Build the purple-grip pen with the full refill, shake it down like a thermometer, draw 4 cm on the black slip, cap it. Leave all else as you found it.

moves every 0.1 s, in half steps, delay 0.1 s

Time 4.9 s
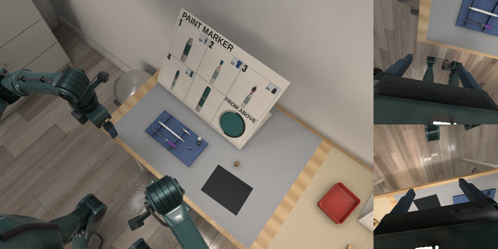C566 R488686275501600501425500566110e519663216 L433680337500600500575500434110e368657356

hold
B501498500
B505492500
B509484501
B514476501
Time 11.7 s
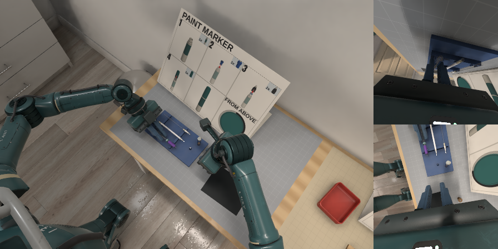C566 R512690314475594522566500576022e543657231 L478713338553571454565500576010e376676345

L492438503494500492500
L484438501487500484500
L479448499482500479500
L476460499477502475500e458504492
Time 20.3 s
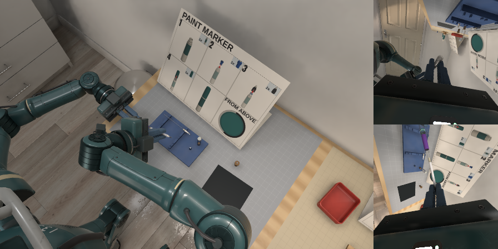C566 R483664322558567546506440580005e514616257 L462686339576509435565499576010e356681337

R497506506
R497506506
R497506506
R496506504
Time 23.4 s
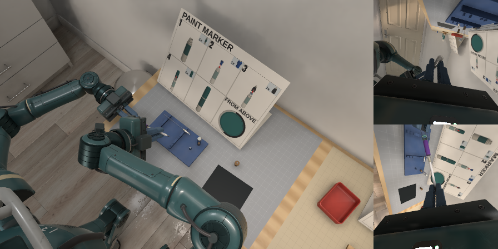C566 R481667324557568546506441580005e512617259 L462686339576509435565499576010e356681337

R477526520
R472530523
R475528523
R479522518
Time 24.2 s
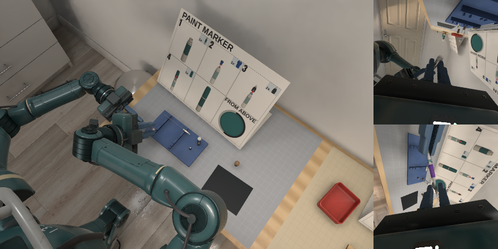C566 R474674330557568546506441580015e505622265 L462686339576509435565499576010e356681337

hold
hold
R510490493
R518484484
R517498483
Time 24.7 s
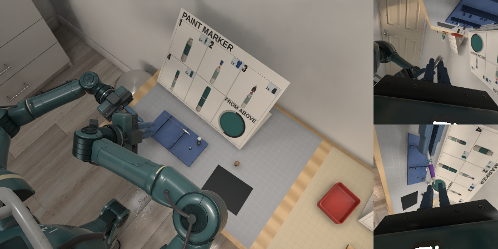C566 R475673330557568546506441580015e507621264 L462686339576509435565499576010e356681337

R510518487
R501522496
R496512501
R493508504
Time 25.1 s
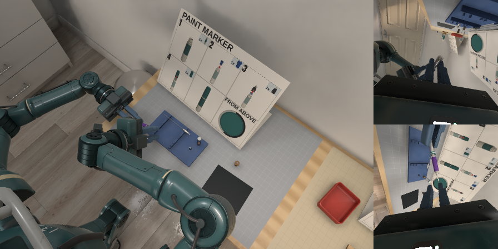C566 R477676328557568546506441580015e508622264 L462686339576509435565499576010e356681337

R493508504
R496504504
hold
hold
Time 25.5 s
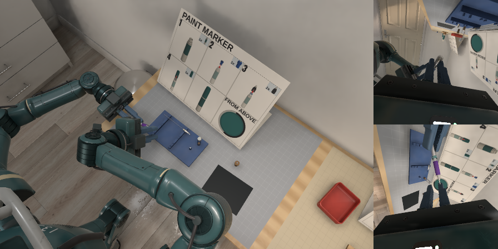C566 R476677328558568546506441580014e507622264 L462686339576509435565499576010e356681337

hold
R517492492496496504508
R535486484489490508500
R542494489482486513500
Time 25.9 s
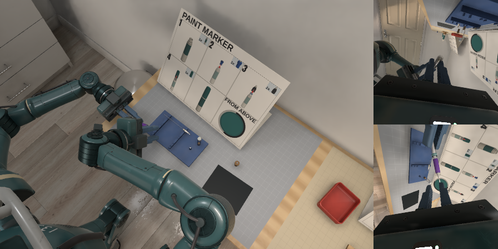C566 R479675327554571545505444583022e512621261 L462686339576509435565499576010e356681337

R535510499476480516500
R531520506473478518500
R533520507472478520500
R531522506470478518500
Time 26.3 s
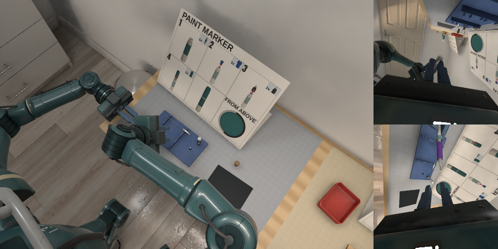C566 R486678327538585537498460592022e521625256 L462686339576509435565499576010e356681337

R531520506473478518500
R533520504473478518500
R533520504473478518500
R533520504473476518500
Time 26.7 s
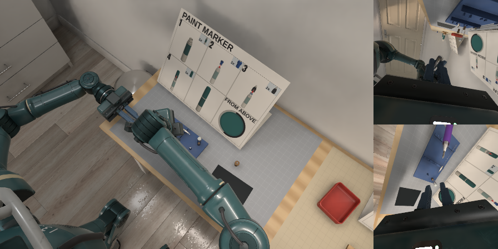C566 R493682328521595524487478597022e526630254 L462686339576509435565499576010e356681337

R531522503473476518500
R533530501472478517500
R530544501473480516500
R524568501479484513500
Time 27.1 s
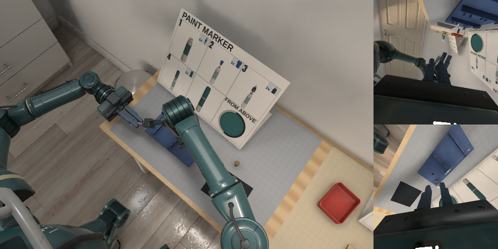C566 R500688328505600507473495596022e525636256 L462686339576509435565499576010e356681337

R520590503486488508500
R511594503493494504500
R503580503499498501500
R500548500
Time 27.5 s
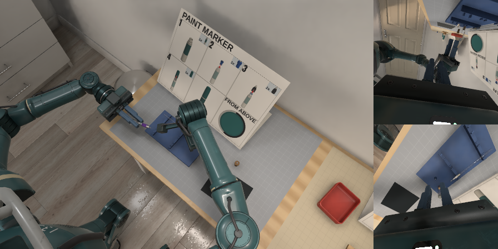C566 R502707329500600500468500595022e524647258 L462686339576509435565499576010e356681337

hold
hold
hold
R500516500500500500503
R500534500
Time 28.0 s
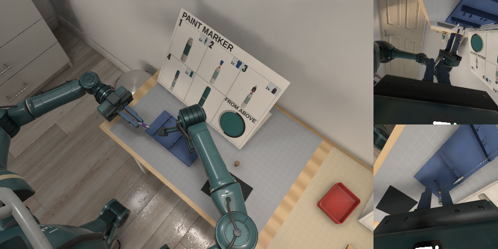C566 R502709329501600501468500595022e524648258 L462686339576509435565499576010e356681337

R499538499
R497530500500500500495
R497524500
R499520501
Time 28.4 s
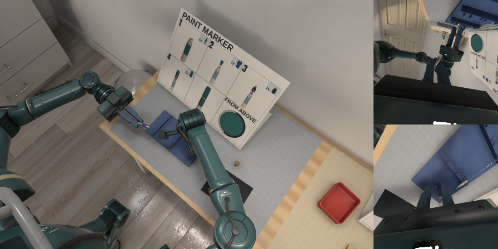C566 R502716328501600500468500595021e524652258 L462686339576509435565499576010e356681337

hold
R500504500
R500502500500500500480
hold
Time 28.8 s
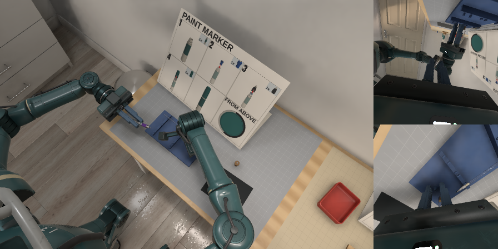C566 R502717329501600500468500595016e523652258 L462686339576509435565499576010e356681337

hold
hold
hold
hold
R499472501503496503500
